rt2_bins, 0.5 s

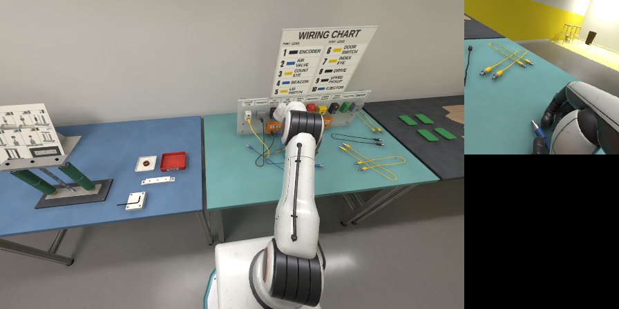R 641 -376 852, 17 -33 -93, -90 -45 0, 13, tips 25 42 155, 25 91 157, 9 62 105, -14 57 94, -30 55 85. Base. Head -8 49. Camera 20 145 1594, 65 -9 -75, -14 -99 0

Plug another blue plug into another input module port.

0 128 130 131 137 108 85 231 128 128 128 128 128 128 128 128 128 128 128 128 128 128 128 128 128 128 128 128
